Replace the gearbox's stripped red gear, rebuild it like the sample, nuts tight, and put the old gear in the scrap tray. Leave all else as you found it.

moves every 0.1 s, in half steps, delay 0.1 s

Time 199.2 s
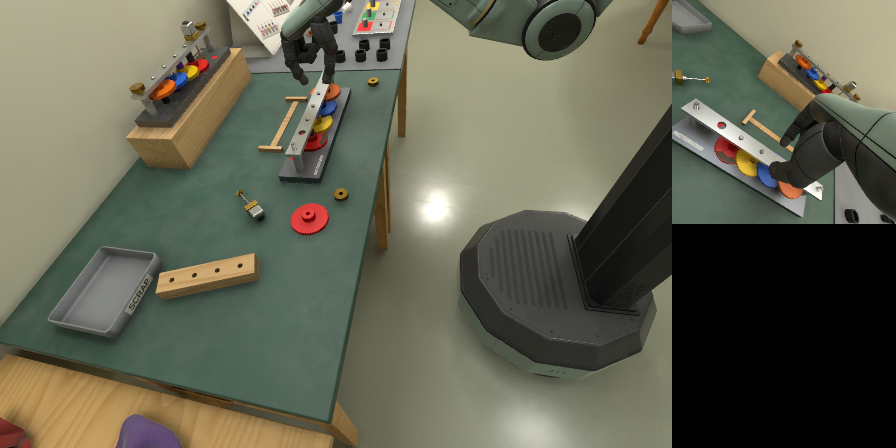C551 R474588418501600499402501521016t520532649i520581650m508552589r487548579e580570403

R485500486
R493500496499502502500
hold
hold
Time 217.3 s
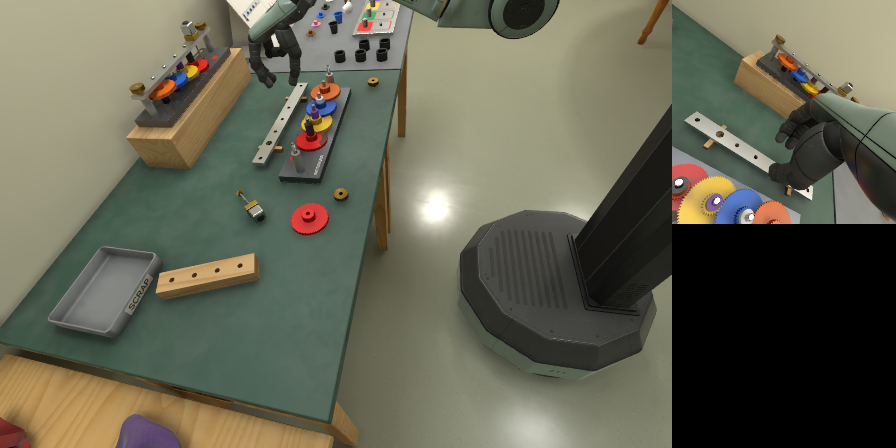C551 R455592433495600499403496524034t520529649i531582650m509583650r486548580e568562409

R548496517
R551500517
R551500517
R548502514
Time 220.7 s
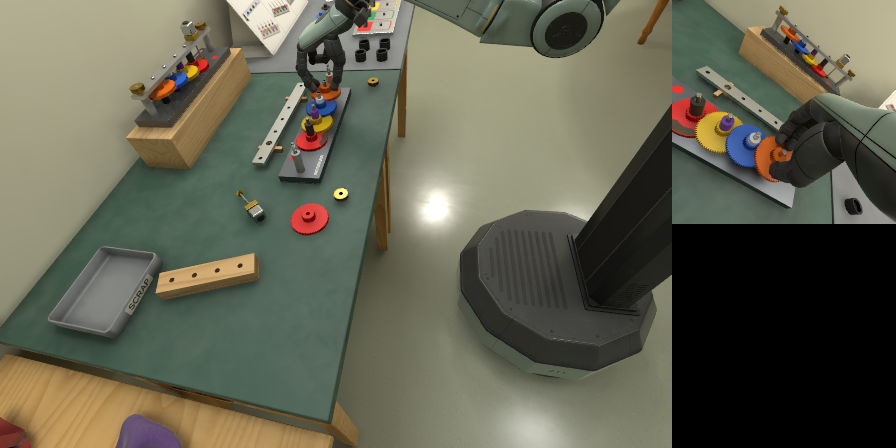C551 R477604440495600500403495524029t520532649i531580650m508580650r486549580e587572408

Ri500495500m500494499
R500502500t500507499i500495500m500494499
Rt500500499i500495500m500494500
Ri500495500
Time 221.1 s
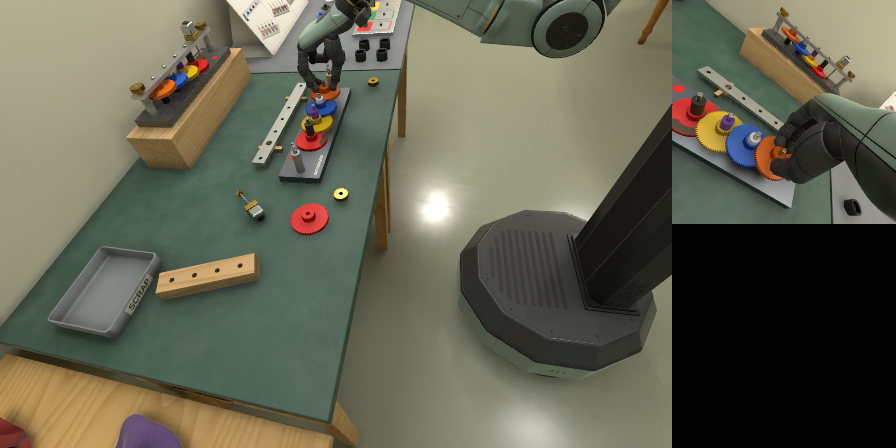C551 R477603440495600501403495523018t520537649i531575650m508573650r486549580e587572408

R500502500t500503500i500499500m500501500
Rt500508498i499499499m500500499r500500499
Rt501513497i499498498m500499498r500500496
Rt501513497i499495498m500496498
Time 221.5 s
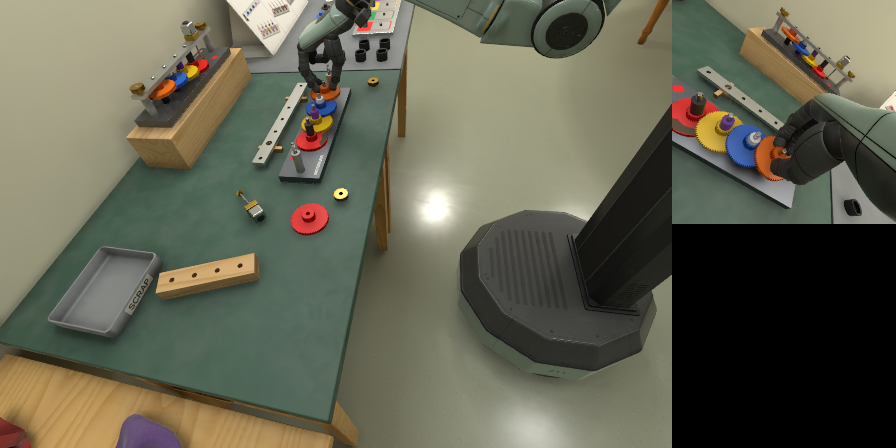C551 R477603440495600501403495523016t519537649i531573650m508571650r486549580e587572408

Rt501510497r500500496
Rr500500497
Rr500500497
Rr500501497
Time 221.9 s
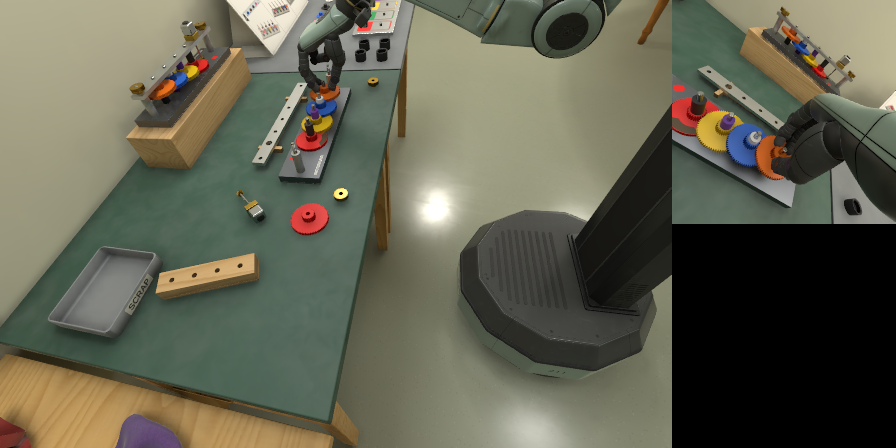C551 R477604440495600501403495523014t520539648i531574650m508571649r486549575e587572408

R499498502
R497494501r500501497
R497492501
R498490499r500501497
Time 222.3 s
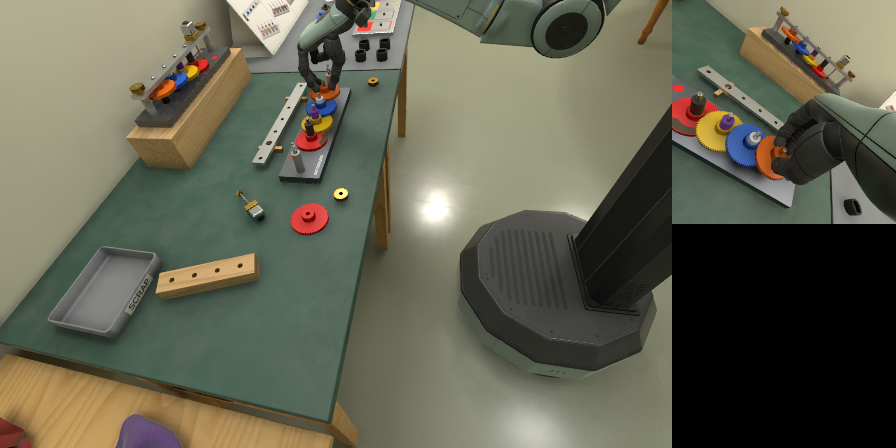C551 R477603440495600501403495523014t520539648i531573650m508571649r486550572e587572408

R498490499
R497490501
R499488502r500501498
R500486500
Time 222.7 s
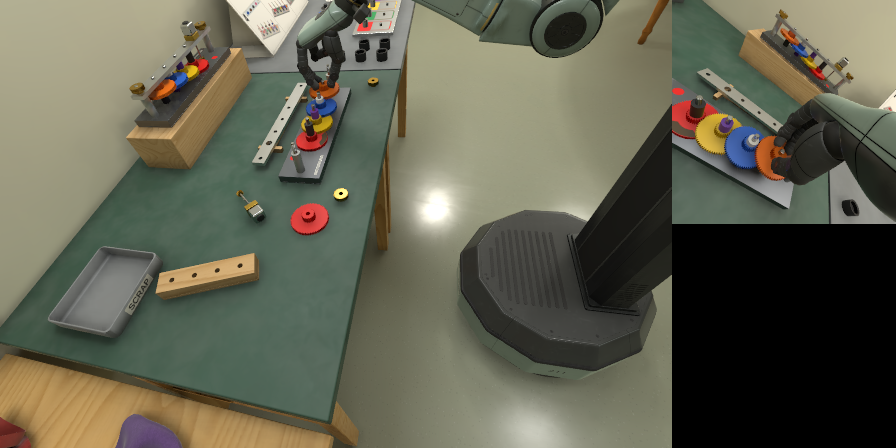C551 R477602440495600501403495523015t520538648i531573650m508571649r486551569e587572408

R500486500
R500488500
R500488500
R500488500
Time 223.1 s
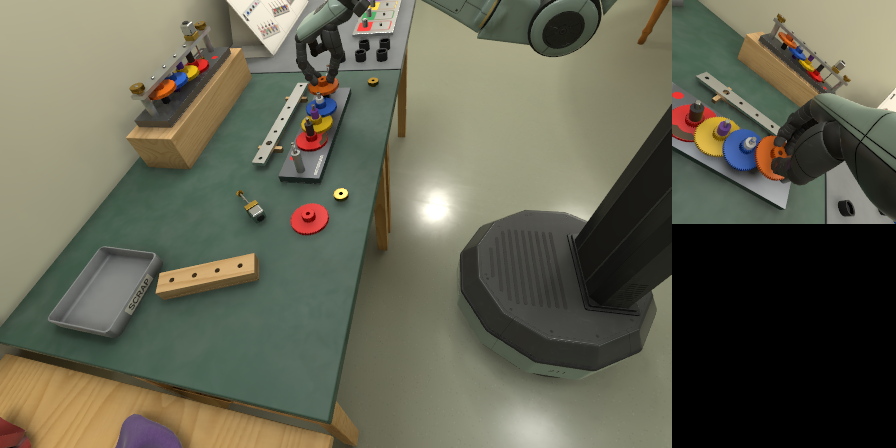C551 R477599440495600501403495523014t520539648i531573650m508571649r486552567e586572408

R500488500
R500488500
R500490500
R500492500
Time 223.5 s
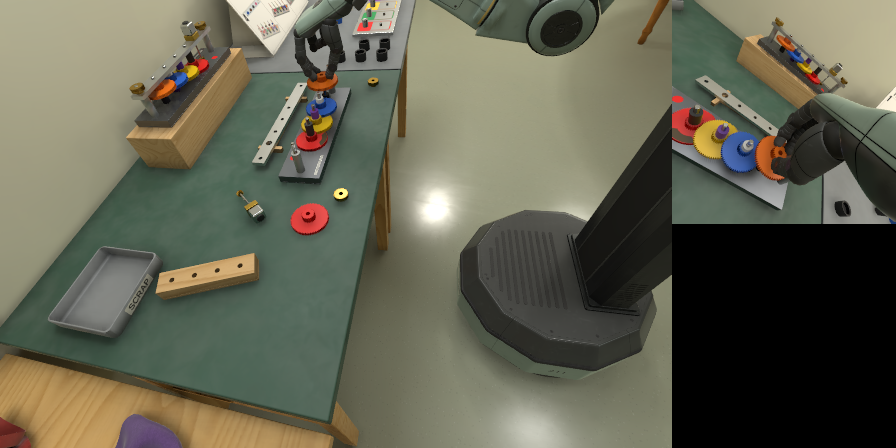C551 R477596440495600501403495523014t520539648i531573650m508571649r486552567e585571409

R500490500
R500490500
R501490498
R501492498
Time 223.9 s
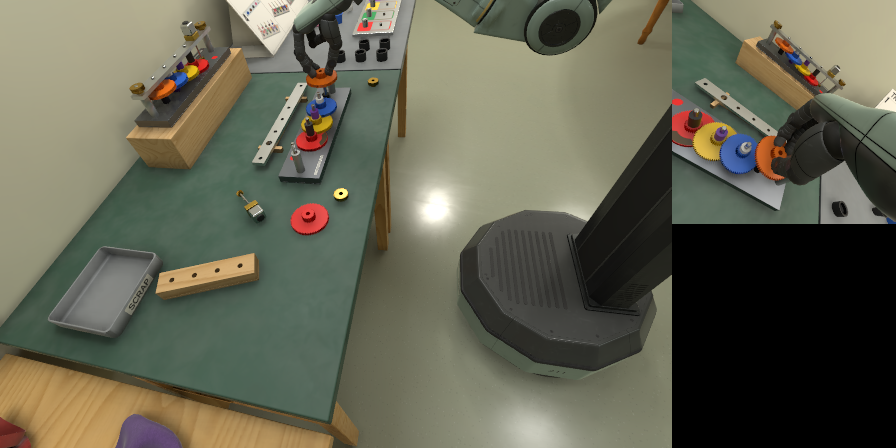C551 R477594440495600501403495523014t520539648i531573650m508571649r486552567e585571409

R500496500
hold
hold
R506500502
R517498504
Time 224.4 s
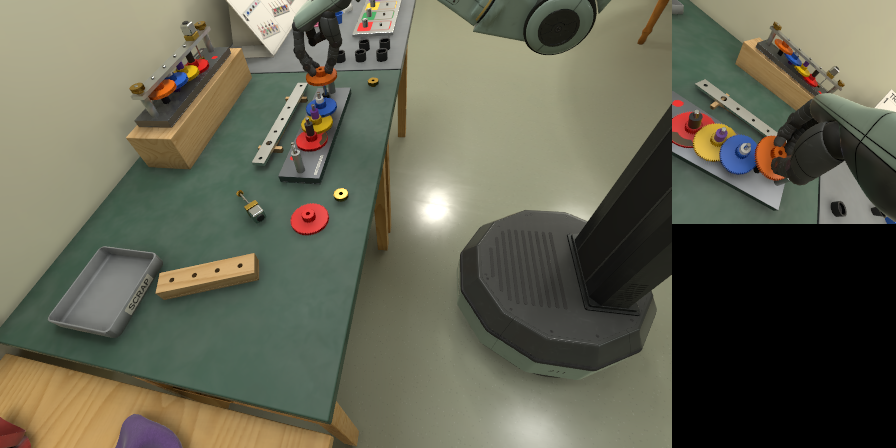C551 R477593440495600501403495523014t520539648i531573650m508571649r486552567e584571409

R526498505
R534498506
R541498507
R544500509
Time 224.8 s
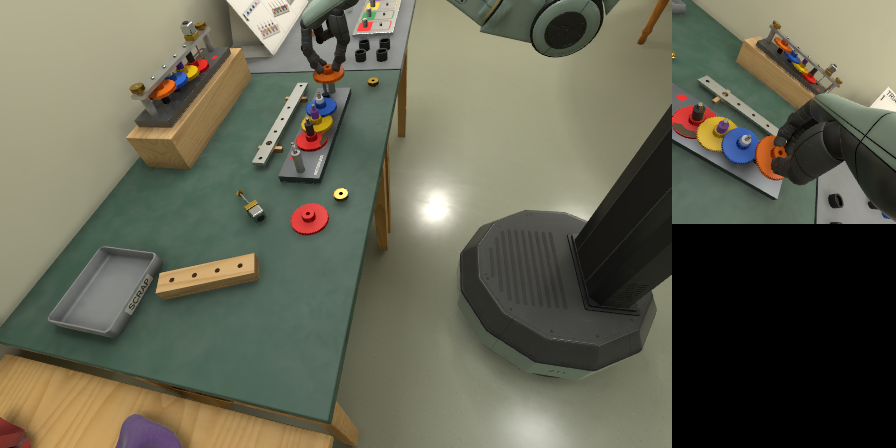C551 R482593441495600501403495523014t520539648i531573650m508571649r486552567e588573408

R544502509t501510498m499495498
R545506508
R541512507
R538518508
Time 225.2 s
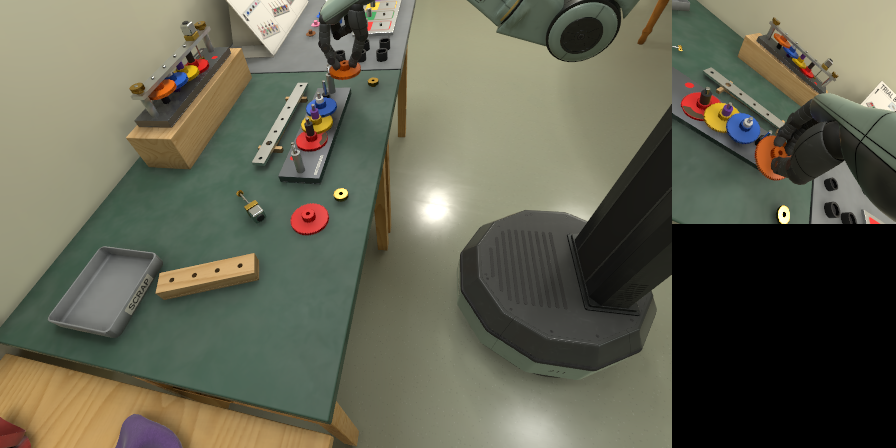C551 R492593443494600501403494523014t520539649i531573650m508571649r486552567e596575407

R533524507
R530532505
R526536505
R520538506
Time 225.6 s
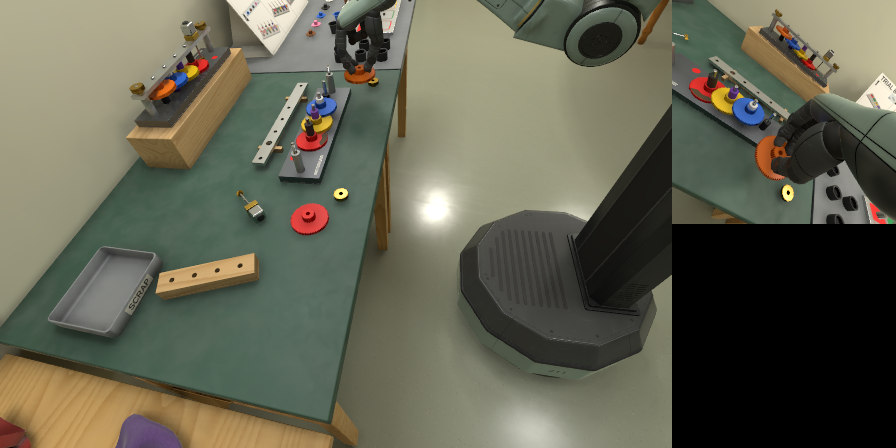C551 R500599444495600501403495523014t520539649i531573650m508571649r486552567e603577405

R513542502
R506542499
R504540498
R504536498
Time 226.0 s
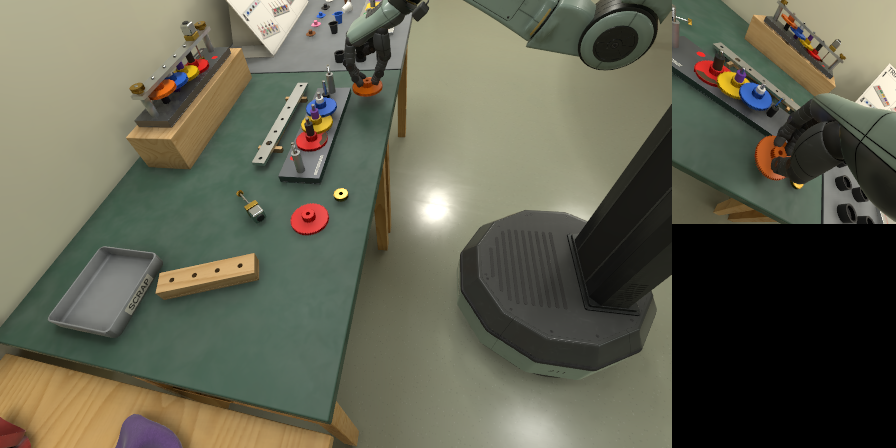C551 R503608444495600501403495523014t520539649i531573650m508571649r486552567e608578403

R501526498
R500516500
R499506502
R502502501
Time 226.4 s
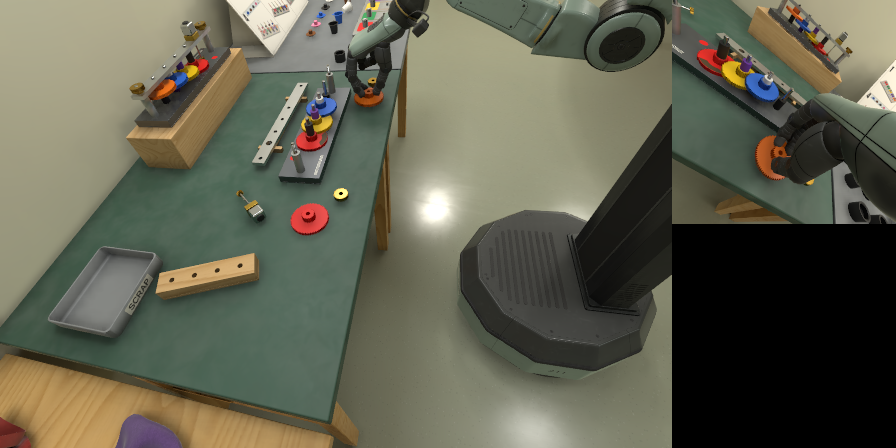C551 R503614444495600501403495523014t520539649i531573650m508571649r486552567e610579402

hold
R500500500
hold
hold
R500502500
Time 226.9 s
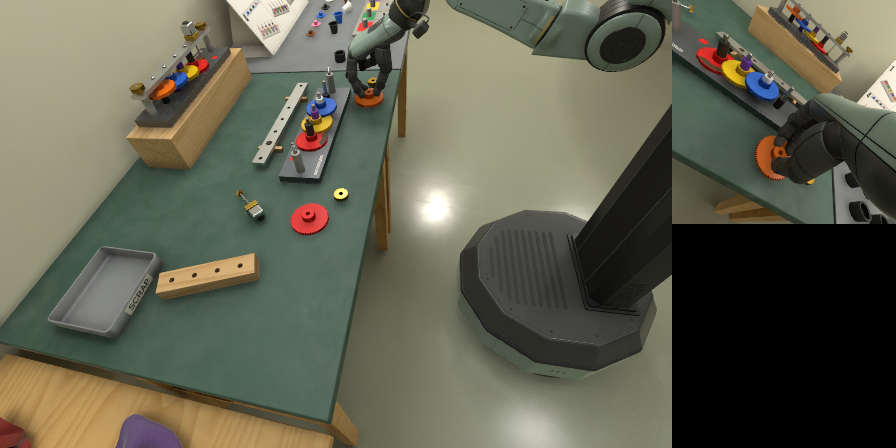C551 R503614444495600501403495523014t520539649i531573650m508571649r486552567e610579402

R500504500
R500506500
R500504500
R500502500
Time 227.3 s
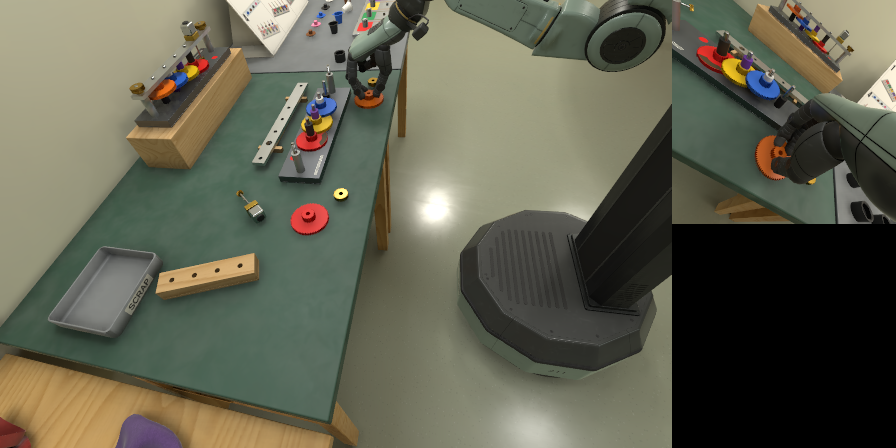C551 R503615444495600501403495523014t520539649i531573650m508571649r486552567e610579401

R500500500
hold
hold
hold
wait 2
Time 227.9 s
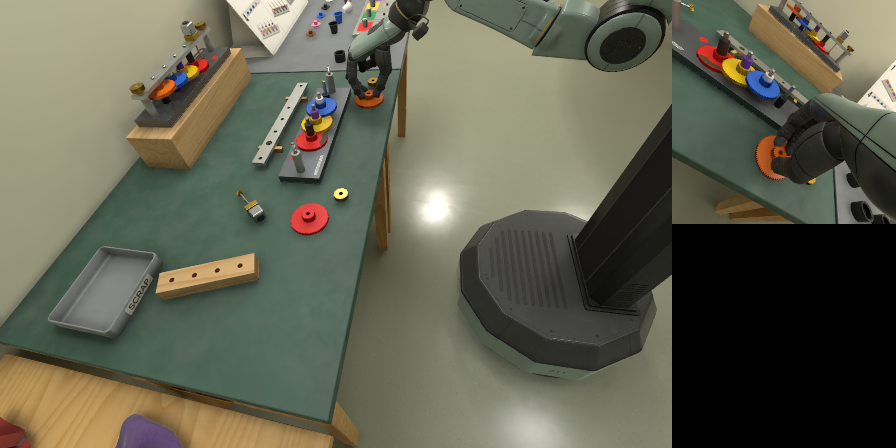C551 R503615444495600501403495523014t520539649i531573650m508571649r486552567e610579401

Rt500506499i499497499m500497499
Rt500501500i500499500m500499500
R500502500t500499500i500501500m500501500
hold
Rt500499500i500501500m500501500
Rt500498500i500501500m500501500
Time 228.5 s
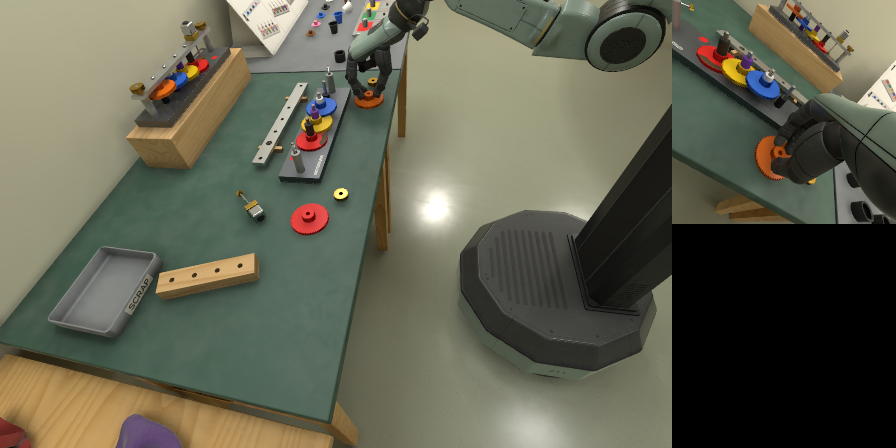C551 R503615444495600501403495523016t519538649i531575650m508572650r486552567e610579401

Rt500495500i500504500m500504500
Rt500492500i500506500m500508500r500498505
Rt500492500i500504500r500497508
Rt500493500m500504500r500498509
Rr500499507
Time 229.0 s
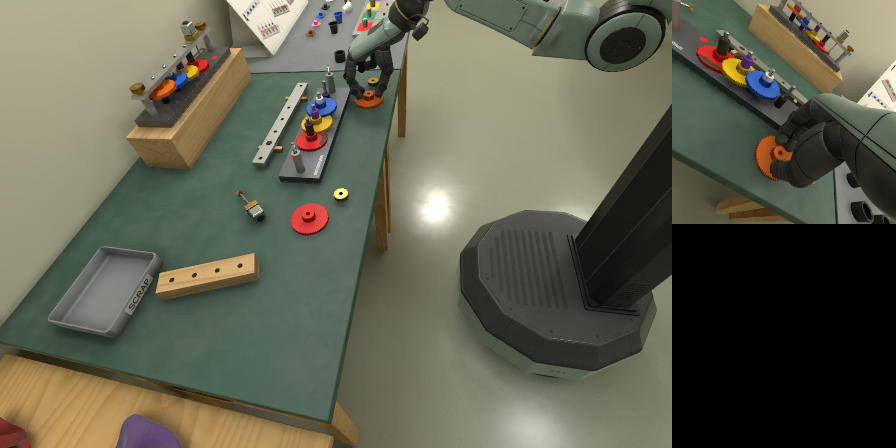C551 R503615444495600501403495523028t519533648i531580650m508579650r486550572e610579401

hold
Rr500500503
Rt500499501
Rr500500501
hold
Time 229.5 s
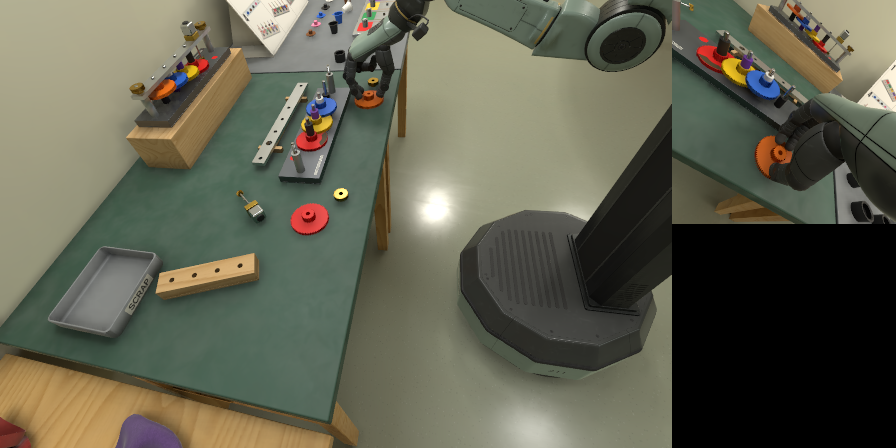C551 R503615444495600501403495523031t519530648i531580650m508580650r486549579e610579401

Rt500499500
R500498500t500500501
R499492502t500500501
R499482502t500501500
R501468503t500502499
R502458501
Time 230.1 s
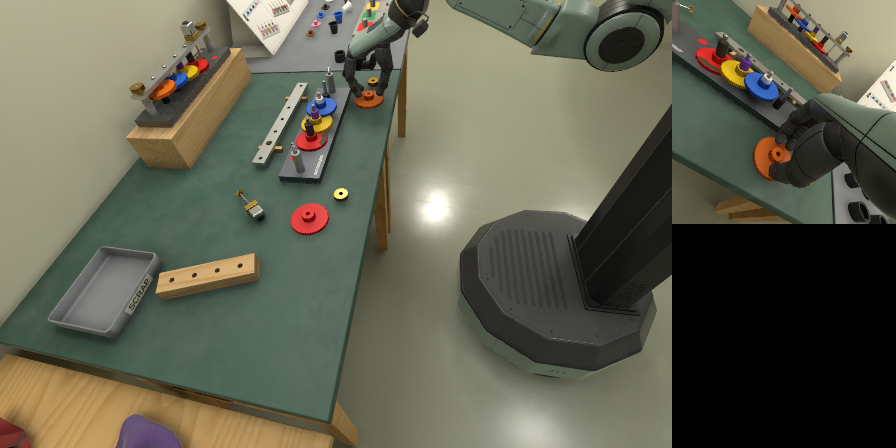C551 R503613445495600501403495523031t519530650i531580650m508580650r486549580e610579402

R500450500
R498446499
R498444499
R497448498
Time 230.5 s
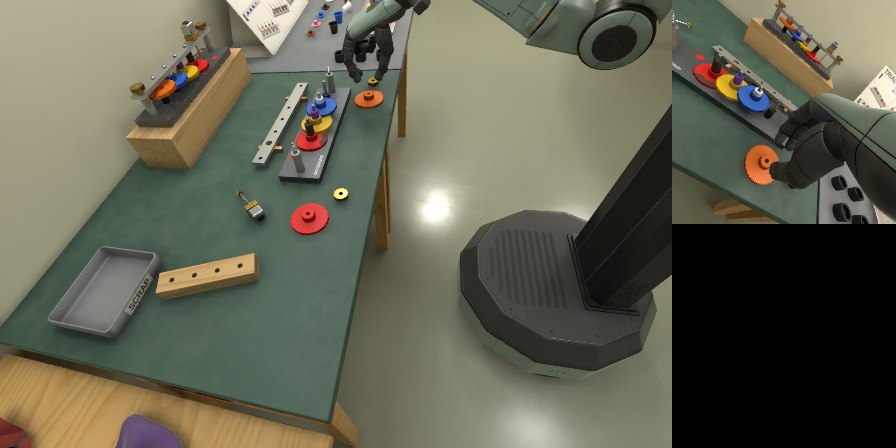C551 R503602445494600501403494523029t519532649i531580650m508580650r486549580e607578403

R491458492
R480470487
R467486481
R458496477
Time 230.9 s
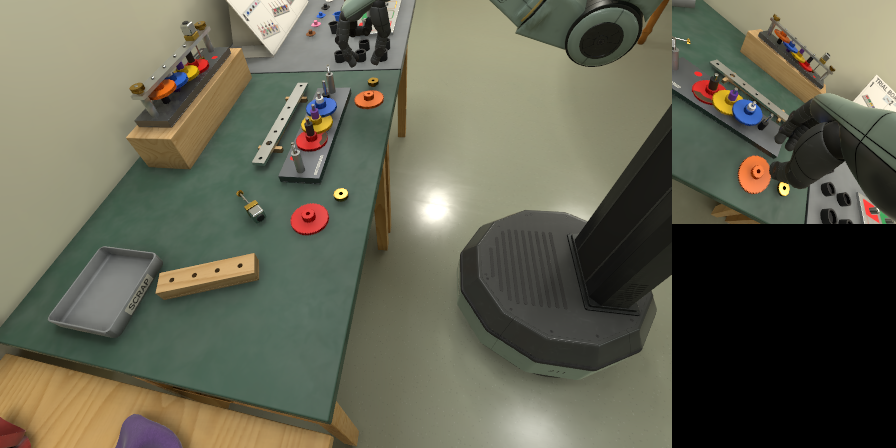C551 R501593443495600501403495523029t519532649i531580650m508580650r486549580e602577405

R454498475
R454496475
R455496473
R455496471
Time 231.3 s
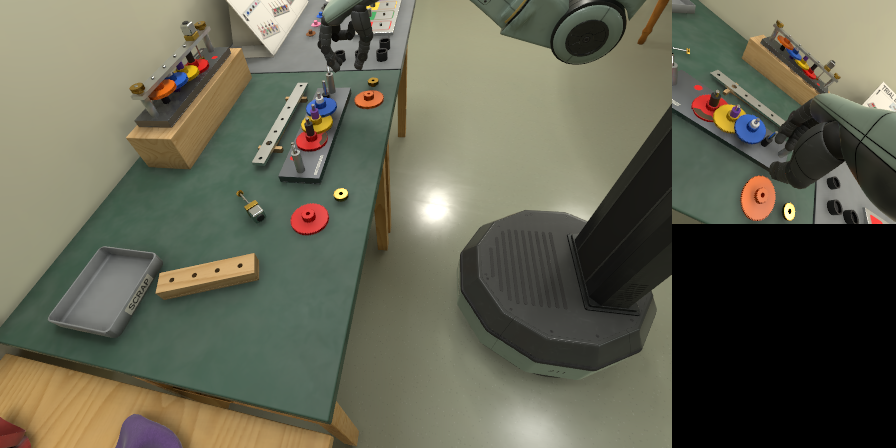C551 R491592438495600501403495523029t519532649i531580650m508580650r486549580e595575406

R453498469
R452500471
R456504472
R465512477
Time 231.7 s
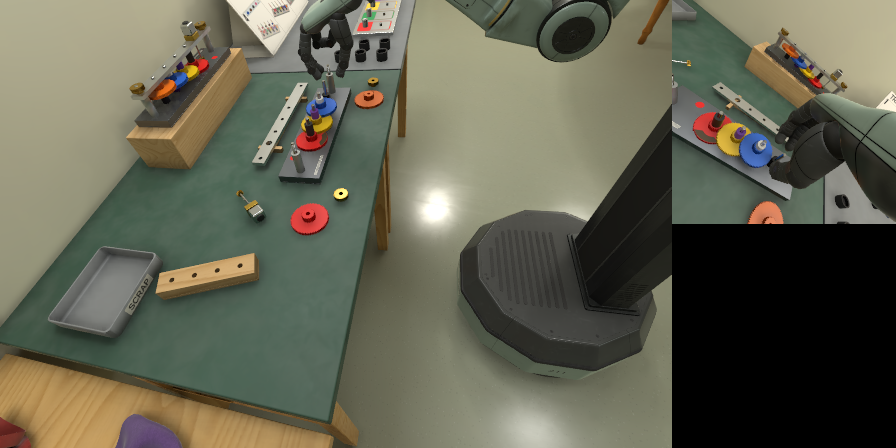C551 R480592431495600501403495523029t519532649i531580650m508580650r486549580e588573405

R475526484
R483536489
R492540497
R499538502
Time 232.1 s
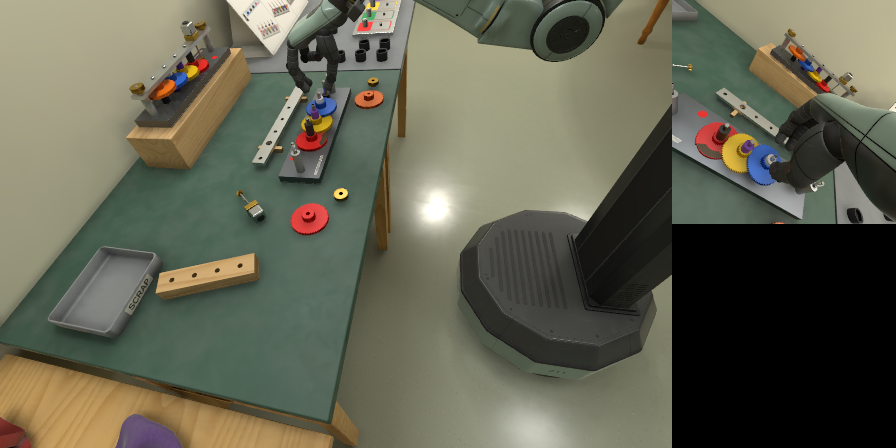C551 R474597427495600501403495523029t519532649i531580650m508580650r486549580e585572404

R501530503
R499518502
hold
hold
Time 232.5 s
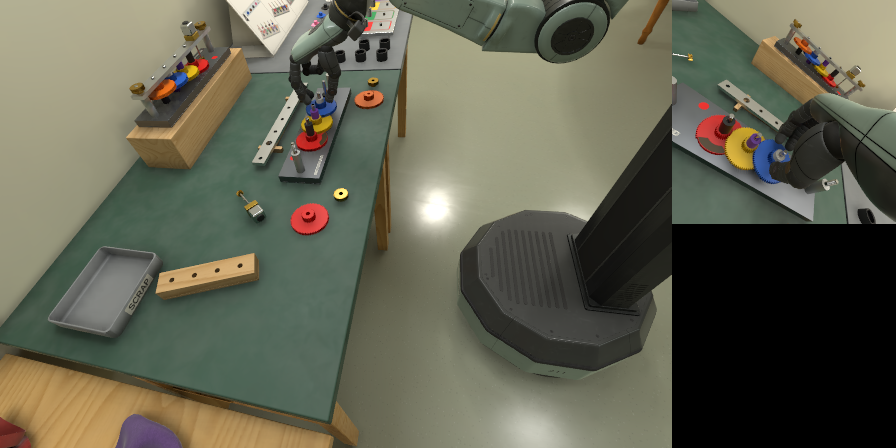C551 R474604428495600501403495523029t519532649i531580650m508580650r486549580e587573404

Ri500499500m500499500
R503504499t500502500i500498500
R506506499t500501500i500499500
R503506499
R500506500
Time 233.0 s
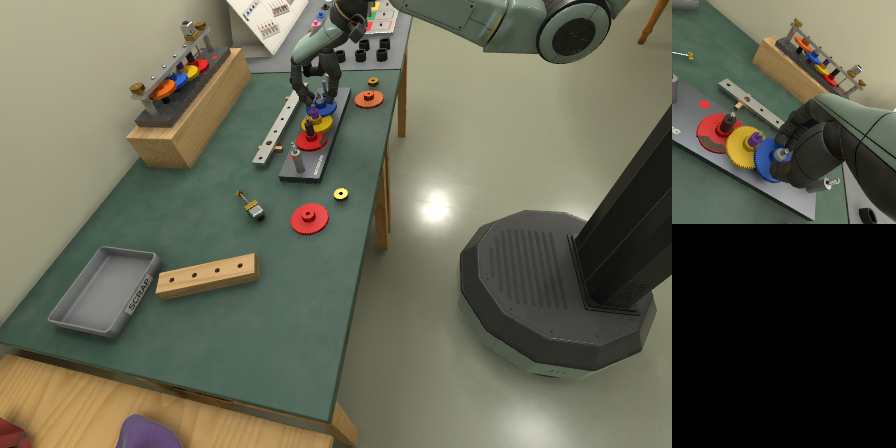C551 R474605428495600501403495523027t520533649i531579650m508579650r486549580e587573404

R500506500
R502506501
R500504500
R500504500
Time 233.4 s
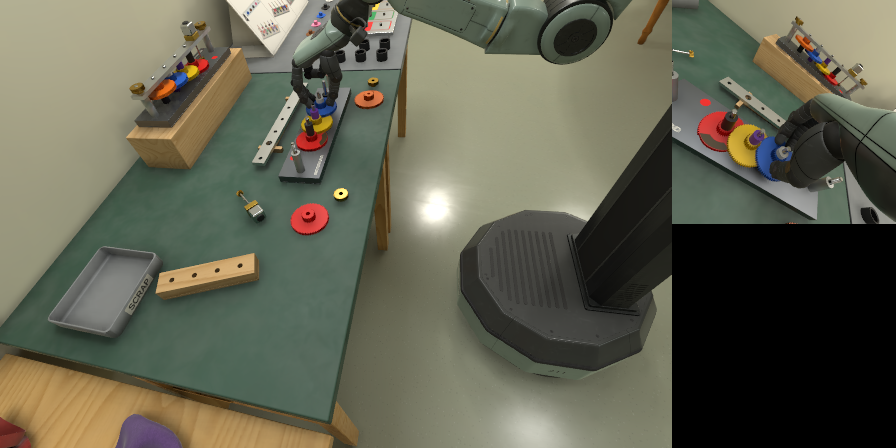C551 R474606428495600501403495523027t520533649i531579650m508579650r486549580e588573404

R500500500
hold
hold
hold
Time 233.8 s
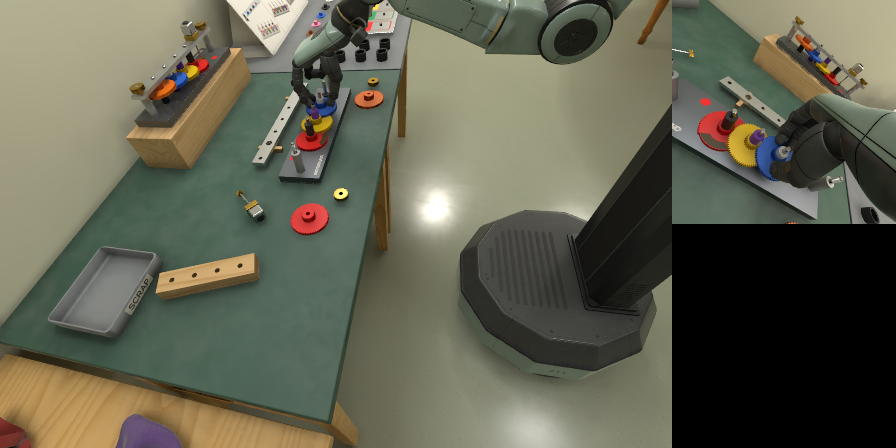C551 R474606428495600501403495523027t520533649i531579650m508579650r486549580e588573404

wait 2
Rt500502500i500497500m500498500
Rt500504500i500494500m500495500
hold
Rt500504500i500494500m500495500
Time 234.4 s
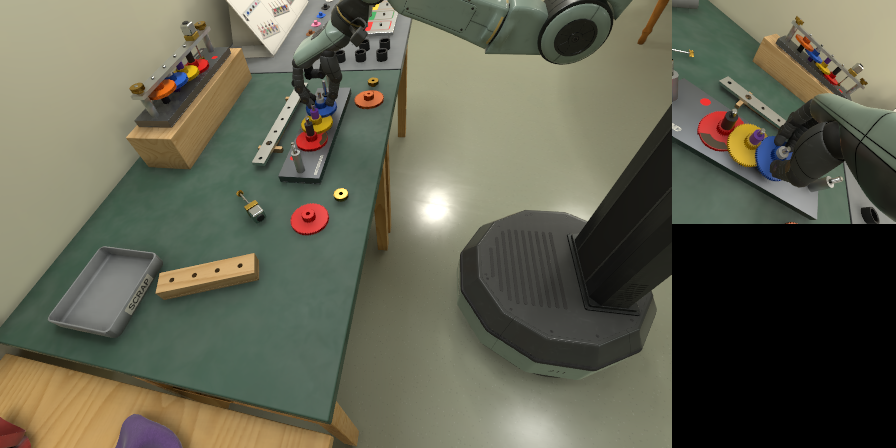C551 R474606428495600501403495523022t520535649i531575650m508576650r486549580e588573404

Rt500504500i500494500m500495500
Rt500499500i500494500m500495500
Rt500499500i499499499m500495500
Rm500495500
